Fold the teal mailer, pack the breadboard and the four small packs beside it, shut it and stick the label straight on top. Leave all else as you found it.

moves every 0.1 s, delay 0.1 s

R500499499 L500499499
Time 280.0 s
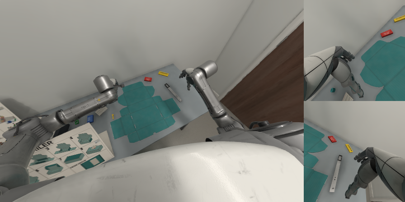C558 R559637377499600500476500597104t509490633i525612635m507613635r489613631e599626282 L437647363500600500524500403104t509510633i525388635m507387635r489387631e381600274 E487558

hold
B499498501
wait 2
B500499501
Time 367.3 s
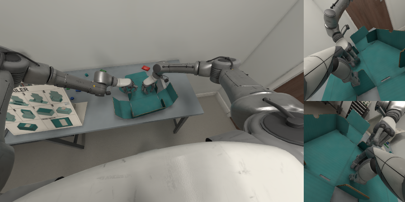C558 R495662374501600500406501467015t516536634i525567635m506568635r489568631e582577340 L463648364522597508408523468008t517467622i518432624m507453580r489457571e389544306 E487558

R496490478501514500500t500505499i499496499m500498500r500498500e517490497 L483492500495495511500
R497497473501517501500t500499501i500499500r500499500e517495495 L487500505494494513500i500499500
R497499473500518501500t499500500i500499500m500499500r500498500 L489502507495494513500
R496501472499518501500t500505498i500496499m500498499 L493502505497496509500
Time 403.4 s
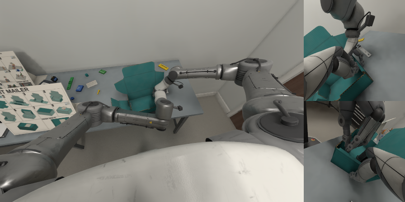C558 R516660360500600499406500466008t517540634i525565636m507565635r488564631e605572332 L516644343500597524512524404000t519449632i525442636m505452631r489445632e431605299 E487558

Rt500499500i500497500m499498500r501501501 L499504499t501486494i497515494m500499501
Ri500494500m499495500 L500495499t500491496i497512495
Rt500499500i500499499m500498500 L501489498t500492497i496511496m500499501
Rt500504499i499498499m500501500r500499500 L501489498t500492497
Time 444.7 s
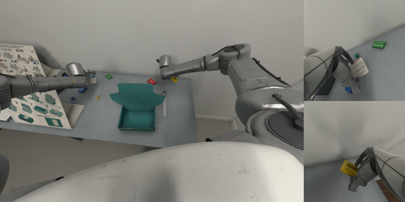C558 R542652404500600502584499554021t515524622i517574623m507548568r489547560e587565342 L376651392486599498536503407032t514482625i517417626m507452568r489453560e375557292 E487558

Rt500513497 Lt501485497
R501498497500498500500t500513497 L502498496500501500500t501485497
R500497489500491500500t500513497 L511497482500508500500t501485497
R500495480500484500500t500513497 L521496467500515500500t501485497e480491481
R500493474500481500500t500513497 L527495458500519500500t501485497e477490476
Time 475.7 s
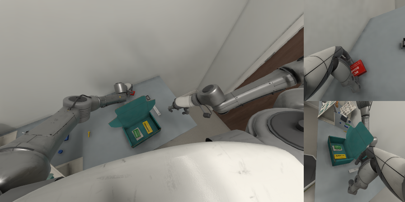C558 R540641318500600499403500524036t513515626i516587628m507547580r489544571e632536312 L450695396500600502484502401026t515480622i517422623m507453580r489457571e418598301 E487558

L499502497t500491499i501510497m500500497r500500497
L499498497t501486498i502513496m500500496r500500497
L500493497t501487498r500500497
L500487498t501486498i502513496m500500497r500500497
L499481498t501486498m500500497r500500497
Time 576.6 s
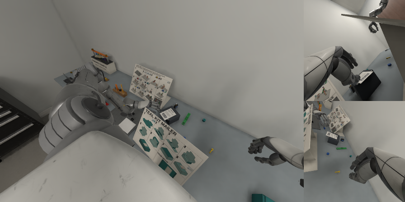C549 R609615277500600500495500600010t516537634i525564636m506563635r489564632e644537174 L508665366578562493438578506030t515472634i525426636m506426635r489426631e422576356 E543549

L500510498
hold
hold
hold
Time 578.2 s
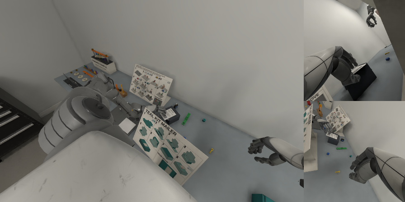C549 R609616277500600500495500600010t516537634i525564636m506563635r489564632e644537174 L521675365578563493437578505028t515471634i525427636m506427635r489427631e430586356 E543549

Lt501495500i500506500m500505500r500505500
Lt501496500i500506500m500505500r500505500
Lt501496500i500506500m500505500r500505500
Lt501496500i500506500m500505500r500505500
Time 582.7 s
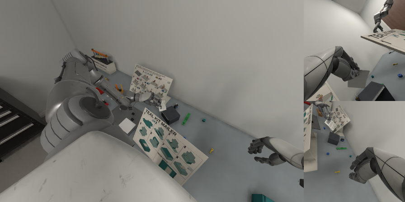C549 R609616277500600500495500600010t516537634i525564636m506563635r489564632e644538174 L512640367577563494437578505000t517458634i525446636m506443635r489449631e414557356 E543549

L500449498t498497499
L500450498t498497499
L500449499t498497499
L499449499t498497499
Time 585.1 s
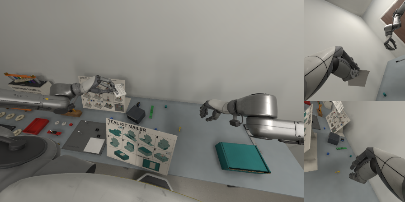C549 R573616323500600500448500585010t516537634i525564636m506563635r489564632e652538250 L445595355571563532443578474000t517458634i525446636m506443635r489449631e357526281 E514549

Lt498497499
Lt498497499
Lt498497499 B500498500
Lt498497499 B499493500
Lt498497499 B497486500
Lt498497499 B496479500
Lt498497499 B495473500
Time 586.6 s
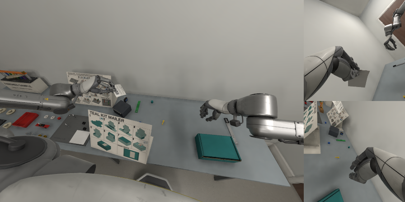C549 R573616323500600500448500585010t516537634i525564636m506563635r489564632e653537249 L445595355571563531443578474000t517458634i525446636m506443635r489449631e357526281 E514549

Lt498497499 B487431500
Lt498497499 B487429500
Lt498497499 B486428500
Lt498497499 B486427500
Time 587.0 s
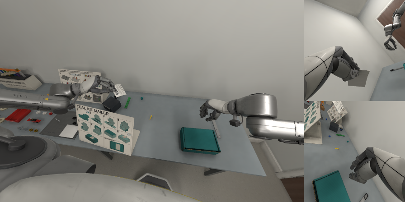C549 R573616323500600500448500585010t516537634i525564636m506563635r489564632e653538250 L445595355571563532443578474000t517458634i525446636m506443635r489449631e357526281 E514549

Lt498497499 B486427500
Lt498497499 B486427500
Lt498497499 B487428500
Lt498497499 B487430500
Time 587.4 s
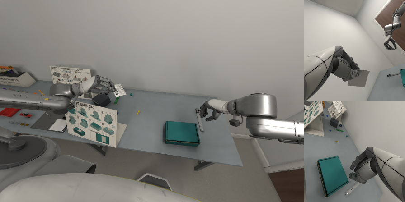C549 R572616323500600500448500585010t516537634i525564636m506563635r489564632e652538250 L444595355571563532443578474000t517458634i525446636m506443635r489449631e357526281 E514549

Lt498497499 B487432500
Lt498497499 B488435500
Lt498497499 B489439500
Lt498497499 B489443500
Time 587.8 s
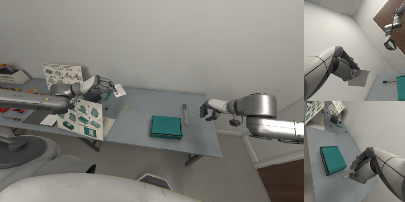C549 R572616323499600500448500585010t516537634i525564636m506563635r489564632e652538250 L444595355571563532443578474000t517458634i525446636m506443635r489449631e356526281 E514549

Lt498497499 B490447500
Lt498497499 B491453500
Lt498497499 B492458500
Lt498497499 B493464500
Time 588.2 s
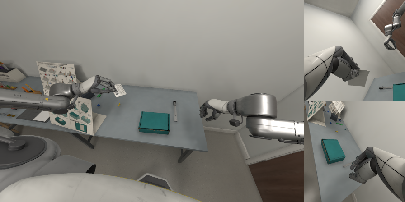C549 R572616323499600500448500585010t516537634i525564636m506563635r489564632e652538250 L444595355571563532443578474000t517458634i525446636m506443635r489449631e356526281 E514549

Lt498497499 B494470500
Lt498497499 B496476500
Lt498497499 B497483500
Lt498497499 B498490500
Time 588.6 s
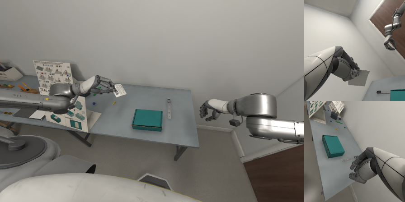C549 R572616323499600500448500585010t516537634i525564636m506563635r489564632e652538250 L444595355571563532443578474000t517458634i525446636m506443635r489449631e356526281 E514549

Lt498497499
Lt498497499
Lt498497499
Lt498497499
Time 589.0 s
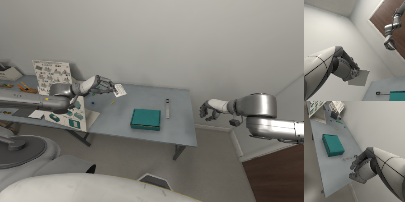C549 R572616323499600500448500585010t516537634i525564636m506563635r489564632e652538250 L444595355571563532443578474000t517458634i525446636m506443635r489449631e356526281 E514549

Lt498497499
Lt498497499
Lt498497499
Lt498497499
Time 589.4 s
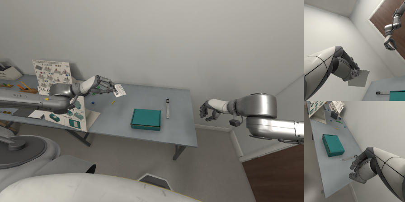C549 R572616323500600500448500585010t516537634i525564636m506563635r489564632e652538250 L445595355571563532443578474000t517458634i525446636m506443635r489449631e357526281 E514549

Lt498497499
Lt498497499
Lt498497499
R492505507500496500500 L510507498501497499500t498497499
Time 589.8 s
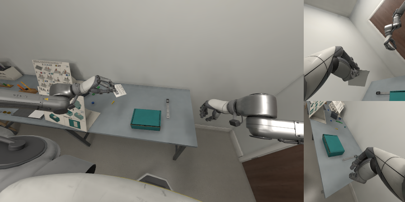C549 R573616323500600500448500585010t516537634i525564636m506563635r489564632e653538250 L445595355571563532443578474000t517458634i525446636m506443635r489449631e357526281 E514549

R479515520500490499500 L525521497502493498500t498497499
R469522530499485499500 L536532497502490497500t498497499
R465523533499484499500 L539535497502489497500t498496499
R465523532500484499500 L539534496502489497500t498496499i500502499m500501499
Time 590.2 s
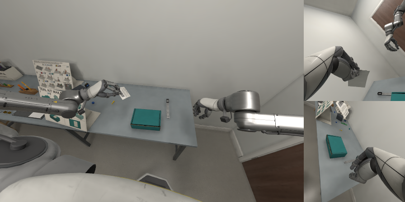C549 R565621331501600499437501578010t516537634i525564636m506563635r489564632e648541263 L453603356570560539448580471000t517458634i525446636m506443635r489449631e358533288 E514549

R466523530500485499500e469504551 L539533494503489498500t498496499
R467522530500485500500e464500550 L539532494503489498500t498496498
R467521531500484500500 L539532495502489498500t498496499e525550533
R466522531500484499500 L539533496502488498500t498496499e529553531
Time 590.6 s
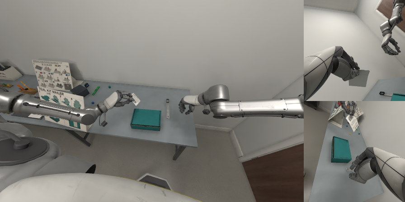C549 R550632344502600498421503561010t516537634i525564636m506563635r489564632e635543284 L470617354566555552457584467000t517457634i525445636m506443634r489449631e364552300 E514549

R466522532500485499500 L538533496503489498500t498496499e532555526
R466522532501485499500e440491545 L534533497503490498500t498497499
R467521532501485499500e446508535 L530532496502491498500t498497499i499503499m500501500
R466521531501484498500e455533525 L523531496501493498500t498497499
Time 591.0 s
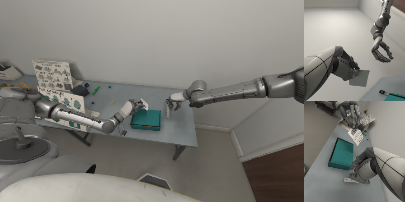C549 R536642358504600498409505541010t516537634i525564636m506563635r489564632e612540304 L485632354558550564466586463000t517457634i525445636m506443634r489449631e376574310 E514549

R466521529500484499500e459550518 L515531497501496499500t498497499
R467522529500484499500e453554515 L508531498t498497499
R467523530500484499500e442552512 L503530498t498498499
R475517521500489499500 L500522498t498498499
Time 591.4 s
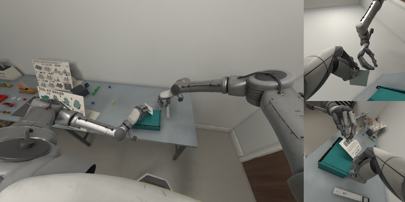C549 R522651372506600498402506519010t516537634i525564636m506563635r489564632e593557312 L492645354555548568470588462000t517457634i525445636m506443634r489449631e385590311 E514549

R489507508501495499500 L500510498t498497499
L501501498t498497499
R504498498501500500500 Lt498497499
Lt498497499
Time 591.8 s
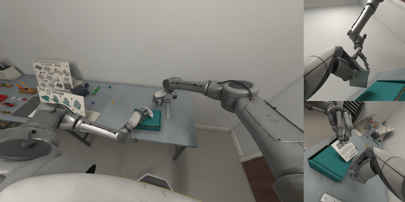C549 R515656377507600498401507508010t516537634i525564636m506563635r489564632e582566314 L492652353555548568470588462000t517458634i525446635m506443634r489449631e388594309 E514549

Lt498497499
Lt498497499
Lt498497499
Lt498497499
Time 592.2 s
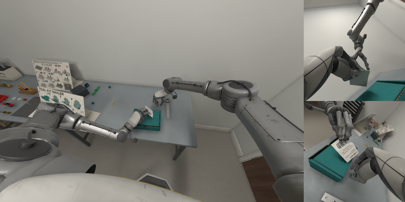C549 R515657378507600498401507509010t516537634i525564636m506563635r489564632e581566314 L492651354555548568470588462000t517458634i525446635m506443634r489449631e387594310 E514549

R502498498 Lt498497499
Lt498497499
R501498499 Lt498497499
Lt498497499
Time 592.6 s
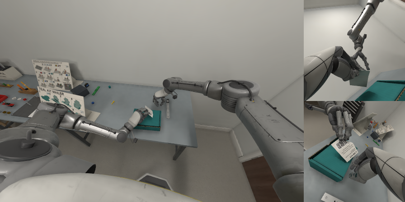C549 R515656378507600499401507509010t516537634i525564636m506563635r489564632e581566314 L492651354555548568470588462000t517458634i525446635m506443634r489449631e387594310 E514549

Lt498497499
L501501499500499500500t498497499
L501507499500496500500t498497499
L501513499498494501500t498497499
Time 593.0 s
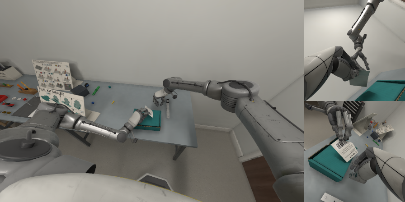C549 R515656378507600499401507509010t516537634i525564636m506563635r489564632e581566314 L492652354554548569470588462000t517458634i525446635m506443634r489449631e387594310 E514549

L497513498495495502500t498497499
L493510496492498503500t498497499
L492509495491499504500t498497499
L492510495490500504500t498497499
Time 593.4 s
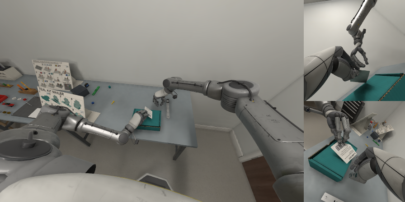C549 R515656378507600499401507509010t516537634i525564636m506563635r489564632e581566314 L490657353549554568471584454000t517458634i525446635m506443634r489449631e388597308 E514549

L494510495490500503500t498497499
L495510495490500503500t498497499
R501499498 L496511496490501504500t498497499
L496511497491501504500t498497499
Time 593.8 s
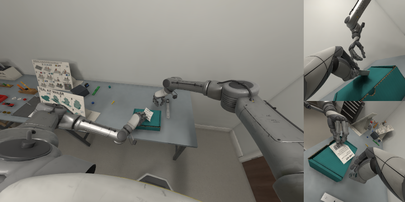C549 R515656378507600499401507509010t516537634i525564636m506563635r489564632e581566314 L487663351546566560467575443000t517458634i525446635m506443634r489449631e386593309 E514549

L497511498491500503500t498496499i500502500
L498509498492500503500t498497499
L499505498495500502500t498497499
Lt498497499
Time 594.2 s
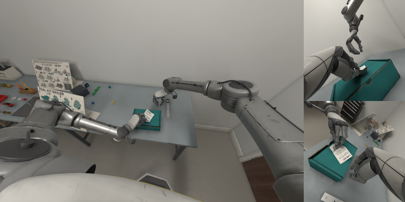C549 R515656378507600499401507509010t516537634i525564636m506563635r489564632e581566314 L485668350543575550464566434000t517457634i525446636m506443634r489449631e386591311 E514549

Lt498497499
Lt498497499m501500500
Lt498497499
Lt498497499
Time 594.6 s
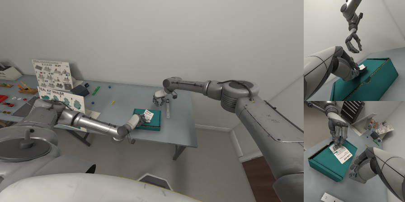C549 R515656378507600499401507509010t516537634i525564636m506563635r489564632e581566314 L485668350543576549463564433000t517458634i525446636m506443634r489449631e386590311 E514549

L501498499t498497499m499500500
L502495499500499500500t498497499
L502493499500496500500t498497499
L504493498500493500500t498497499e507503505
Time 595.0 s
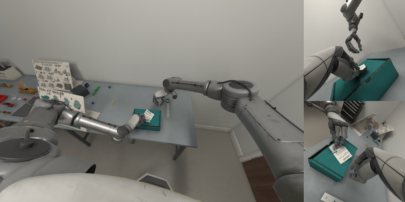C549 R515656378507600499401507509010t516537634i525564636m506563635r489564632e581566314 L485668350543576549464564432000t517458634i525446636m506443634r489449631e386590312 E514549

L505495497500491500500t498497499
L506496497501490501500t498497499
L505497498500491501500t498497499
L503498498500495500500t498497499
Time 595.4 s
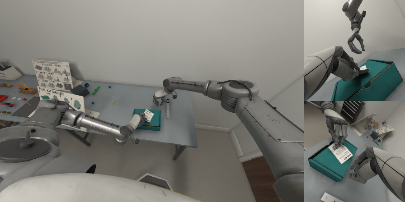C549 R515656378507600499401507509010t516537634i525564636m506563635r489564632e581566314 L487666350536576554472564429000t517458634i525446636m506443634r489449631e389593312 E514549

Lt498497499
Lt498497499
Lt498497499
Lt498497499
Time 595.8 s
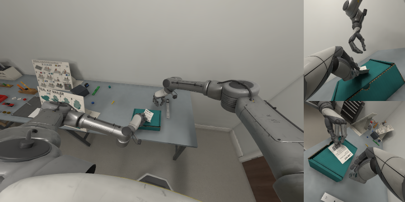C549 R515656378507600499401507509010t516537634i525564636m506563635r489564632e581566314 L487665350534576556475564427000t517458634i525446636m506443634r489449631e390594312 E514549

Lt498497499
Lt498497499
Lt498497499
L500499499501498497500t498497499
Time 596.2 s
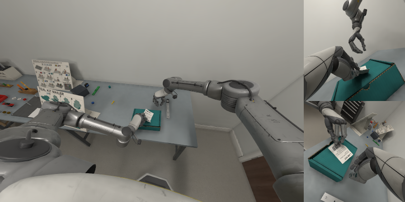C549 R515656378507600499401507509010t516537634i525564636m506563635r489564632e581566314 L487665350534576556475564428000t517458634i525446636m506443634r489449631e390594312 E514549

L499500500501496492500t498497499
L499501500501495489500t498497499
L499502500502495488500t498497499
L498501500502495488500t498497499
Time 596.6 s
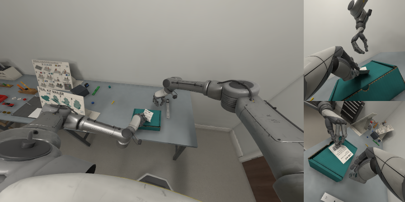C549 R515656378507600499401507509010t516537634i525564636m506563635r489564632e581566314 L487666350538572558485567427000t517458634i525446636m506443634r489449631e390598309 E514549

L498501500502495488500t498497499
L498502500502494488500t498497499
L499502500502494487500t498497499
L499502500502495488500t498497499
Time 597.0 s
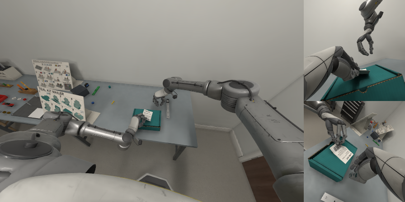C549 R515656378507600499401507509010t516537634i525564636m506563635r489564632e581566314 L486666351546563563503570428000t517458634i525446636m506443634r489449631e390604304 E514549

L499501500502495488500t498497499
L499501501502494488500t498497499e508513492
L499502500502494488500t498497499
L500501499502496491500t498497499
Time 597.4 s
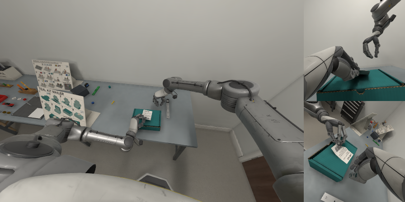C549 R515656378507600499401507509010t516537634i525564636m506563635r489564632e581566314 L486667352551552568521569431000t517458634i525446636m506443634r489449631e392610299 E514549

L500500499501498496500t498497499
Lt498497499
L500499499t498497499
Lt498497499
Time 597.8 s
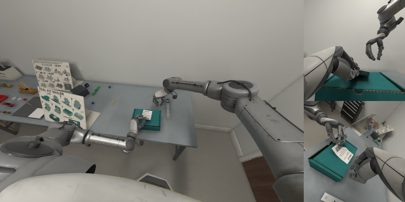C549 R515656378507600499401507509010t516537634i525564636m506563635r489564632e581566314 L485667352553547571529568433000t517457634i525446636m506443634r489449631e393613297 E514549

Lt498497499
Lt498497499
R493502494 L501500498500499500500t498497500m500501500
R481506488 L502501496500497500500t498497500
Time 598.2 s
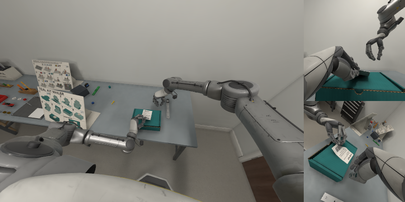C549 R515656378507600499401507509010t516537634i525564636m506563635r489564632e581566314 L485667352553547571529568433000t517457634i525446636m506443635r489449631e393613297 E514549

R473509483 L502502494500496500500t498497499
R470510482 L502502493500496500500t498498499m500502499
R470511482e483503502 L502501495500497500500t498498499m500503499
R470510483 L501500497t498497499
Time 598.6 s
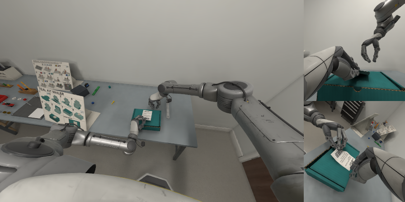C549 R505660373507600498401507509010t516537634i525564636m506563635r489564632e577568315 L486668351549547573533568434000t517457634i525446636m506442635r489449631e395615295 E514549

R475512486500501500500 Lt498497499
R482517489 Lt498497499m500502499
R492519493 Lt498497499
R498518496501500501500 Lt498497499
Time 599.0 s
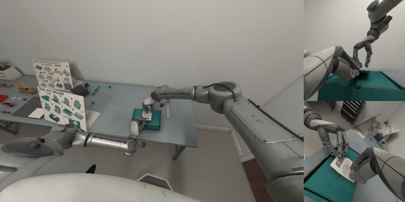C549 R495666367507600498401508509010t516537634i525564636m506563635r489564632e570570315 L486668350549547574533568435000t517458634i525446636m506442635r489449631e396616295 E514549

R501515498 Lt498497499
R502512498 Lt498497499
R504512497i501503501 Lt498495499m500502499
R504511497i501506502 Lt499494498i499503499
